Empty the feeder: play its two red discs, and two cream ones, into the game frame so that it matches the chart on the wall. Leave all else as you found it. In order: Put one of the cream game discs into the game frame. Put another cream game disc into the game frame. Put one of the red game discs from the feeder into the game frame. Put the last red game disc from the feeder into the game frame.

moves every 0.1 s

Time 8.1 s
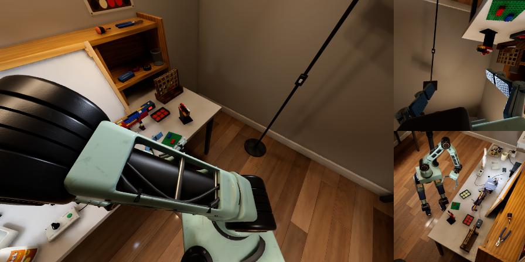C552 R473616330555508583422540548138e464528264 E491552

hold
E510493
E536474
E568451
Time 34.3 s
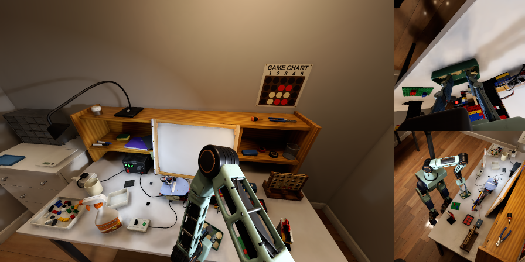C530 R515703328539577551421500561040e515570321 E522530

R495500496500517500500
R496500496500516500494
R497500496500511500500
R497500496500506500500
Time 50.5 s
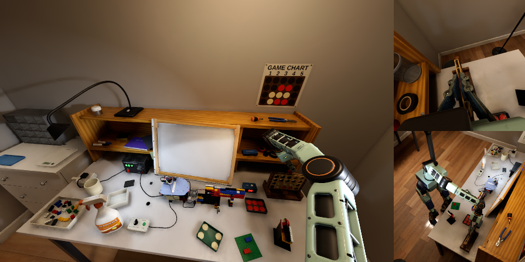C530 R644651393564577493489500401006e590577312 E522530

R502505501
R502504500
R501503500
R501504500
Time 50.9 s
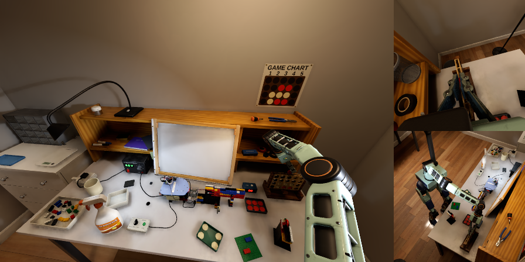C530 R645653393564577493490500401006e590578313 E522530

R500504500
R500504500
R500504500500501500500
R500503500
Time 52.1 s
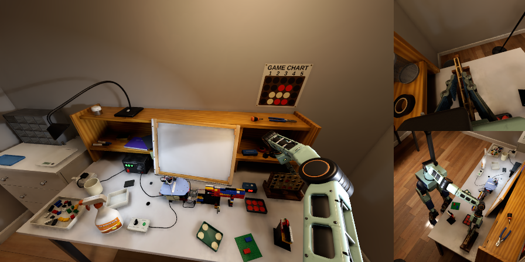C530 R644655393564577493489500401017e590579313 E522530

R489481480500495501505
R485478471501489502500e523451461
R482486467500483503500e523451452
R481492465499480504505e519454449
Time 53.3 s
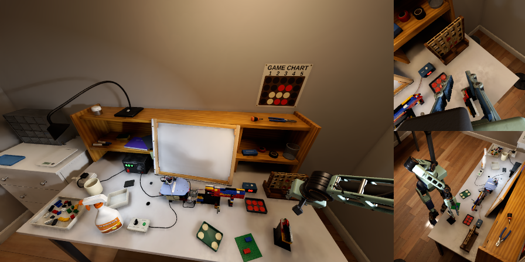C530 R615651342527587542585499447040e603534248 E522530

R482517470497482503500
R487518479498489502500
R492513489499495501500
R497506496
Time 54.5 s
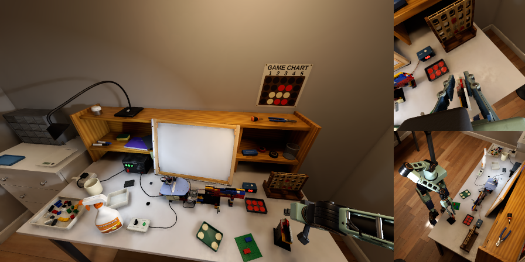C530 R610664334521585548592500461030e613544239 E522530

R500523499506500497500
R500520500505500498497
R500516500504500499500
R500512500502499499500
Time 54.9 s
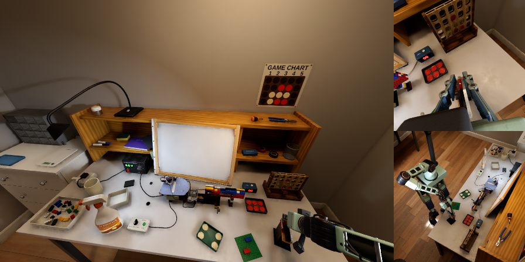C530 R610674334523580555592500461022e623561234 E522530

R499507500501500499500
hold
R500500500500500500500
R500500500500499500478
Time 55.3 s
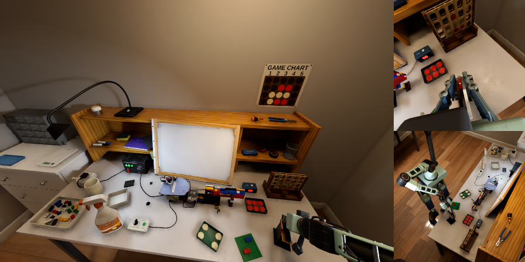C530 R610675334524580555592500461022e625565233 E522530

hold
hold
hold
hold
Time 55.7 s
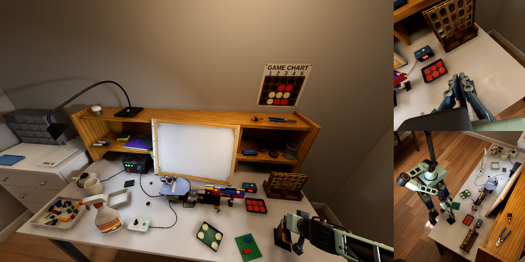C530 R610675334523580555592500462006e624565233 E522530

hold
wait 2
R501483501500501500500
R503466504500503500500
R511460514500510500500
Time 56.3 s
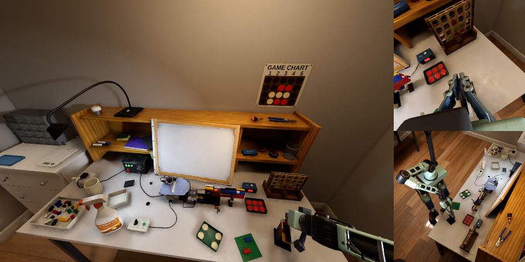C530 R610670334524580555592500460006e620557233 E522530

R520462526501518500500
R528468537501524499500
R532474543501528498500
R533480545501531498500
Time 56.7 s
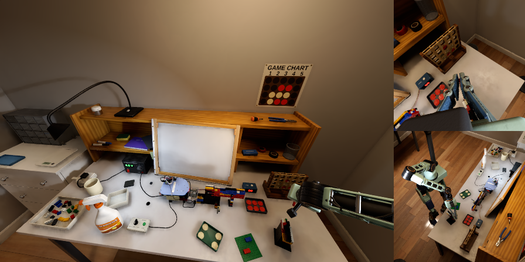C530 R622653349542579544573500431006e616549249 E522530

R533484544501532499500
R533487544501532498500
R533489544501532498500e489526565
R531492543501529498500e487531561
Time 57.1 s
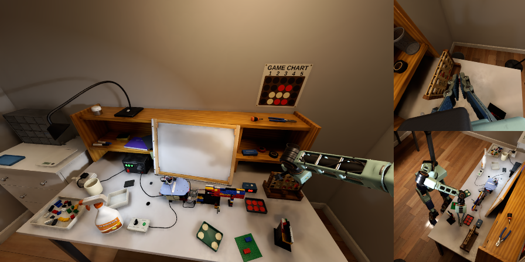C530 R637647369559579519532500405006e612556277 E522530

R529495539501525497500e483534557
R527498536501521497500e480535553
R524502532500517498500e477536548
R522506528500513498500e475537543
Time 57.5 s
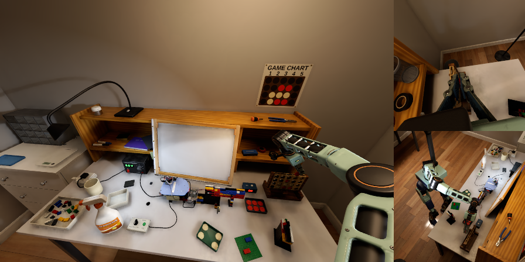C530 R649646385563578498498499400006e603572300 E522530

R518511522501508498500e478534533
R513512515501505498500
R508507507
R504502501500500498500
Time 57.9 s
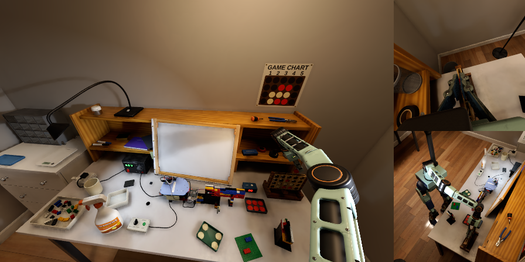C530 R654649392563577493489500401006e594583311 E522530

hold
hold
hold
hold
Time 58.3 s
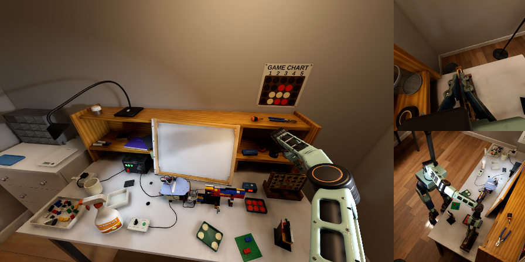C530 R654649392564577493489500401006e595582311 E522530

R500502500
R500505500
R500506500
R500506500500499500500
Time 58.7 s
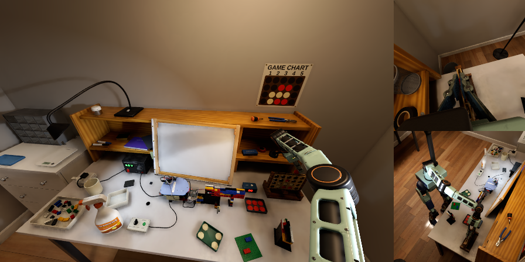C530 R654651392564577493489500401006e595583311 E522530

R500505500
R500504500
R499503500
R500503500
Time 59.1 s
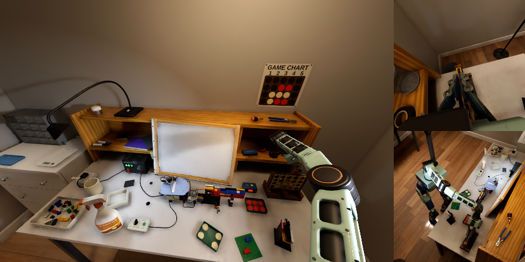C530 R654653392564577493490500401006e595584311 E522530

R500504500
R500505500
hold
R500502500
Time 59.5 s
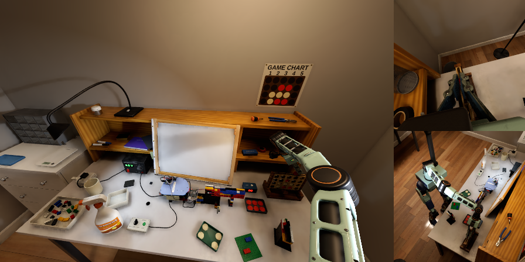C530 R654654392564577493490500401006e595584311 E522530

hold
hold
hold
R500499500500500500512
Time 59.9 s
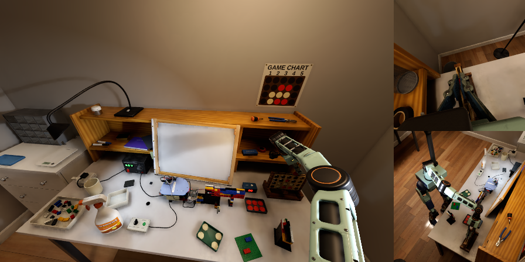C530 R654655392564577493490500401006e595585311 E522530

hold
R500500500
hold
R500495498500499500500
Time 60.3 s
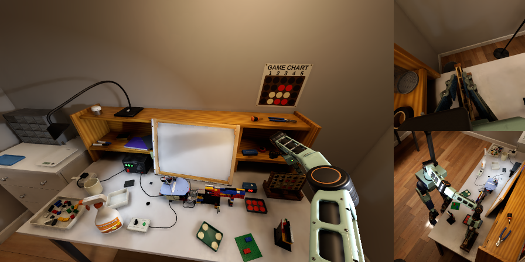C530 R654655392564577493490500401018e595584311 E522530

R499480495500497500500
R498470491500492500512e517469477
R497471486500483500500e528460460
R496477482500477501521e531458448
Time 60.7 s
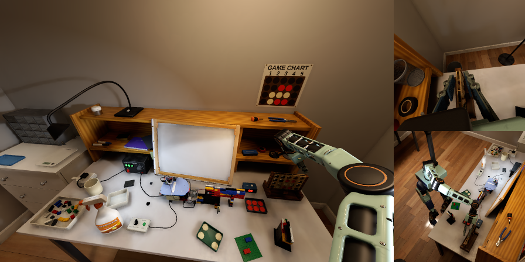C530 R653644387565576506509500400033e603572300 E522530

R495482479500473501500e528461442
R494485478500470501512e524465438
R493488477499469501500e519471438
R493490476499470501511e515478439
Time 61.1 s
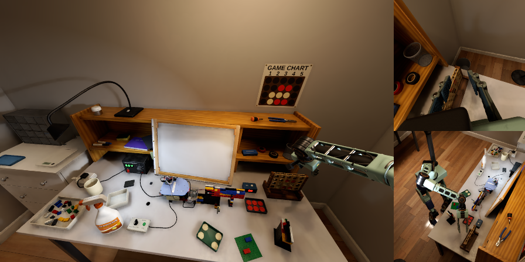C530 R650638379558576530546500411051e613557275 E522530

R493493476500473501500e511484443
R494494477500478501504e508490450
R494496477499484501500
R496498479500490501500
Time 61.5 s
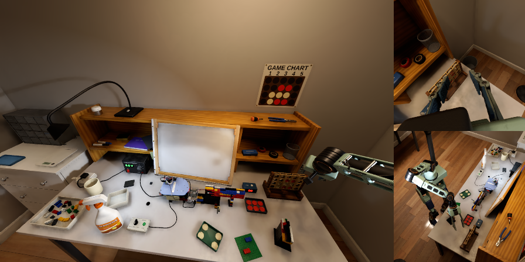C530 R647635367544576547574500432060e616551253 E522530

R498499488500495501500
hold
R500500501
hold
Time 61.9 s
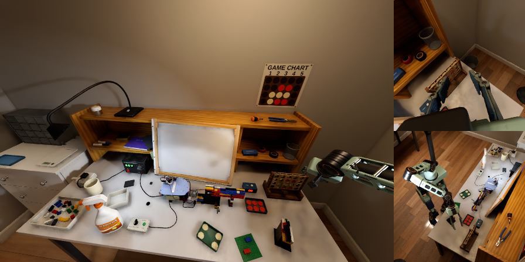C530 R647634365542577549576500435060e616550248 E522530

hold
hold
hold
hold
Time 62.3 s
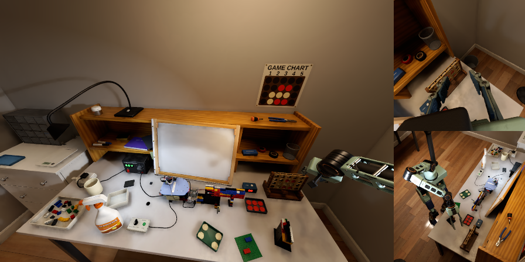C530 R647634365542577548576500434060e616550248 E522530

hold
hold
hold
hold
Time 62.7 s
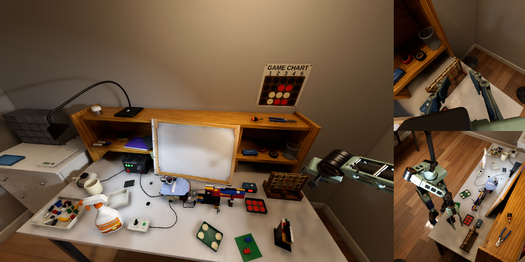C530 R647634365542577548576500434060e616550248 E522530

done
